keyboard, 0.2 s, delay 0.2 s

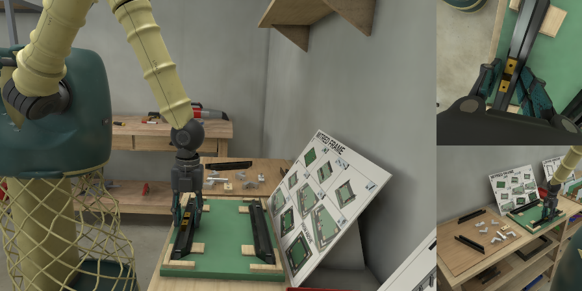R -74 385 701, 0 100 0, 100 0 -4, 42. Camera 1294, 1 25 97, 100 -3 0

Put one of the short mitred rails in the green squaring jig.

> d1 r14 w1 x1
